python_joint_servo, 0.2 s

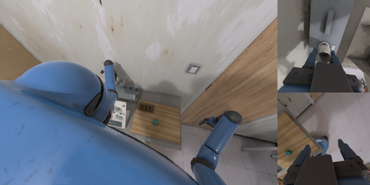R joints 4 20 92 0 -112 -4, 547 -251 216, 0 0 -100, 0 -100 0, 94. L joints 50 36 63 0 -99 -115, 441 646 203, 0 0 -100, -91 -42 0, 46. Torso joints 840. Base. Head 38 55. Camera 87 45 936, 45 35 -82, 62 -79 0
right.servo_j([0.076, 0.351, 1.598, 0.000, -1.949, -0.076])
right.gripper.move(0.094)
left.servo_j([0.873, 0.627, 1.104, 0.000, -1.733, -2.016])
left.gripper.move(0.046)
torso.move(0.840)
base.move(0.000, 0.000, 0.000)
head.move(0.663, 0.960)

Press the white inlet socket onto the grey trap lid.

left.servo_j([0.873, 0.622, 1.093, 0.000, -1.715, -2.015])
left.gripper.move(0.036)
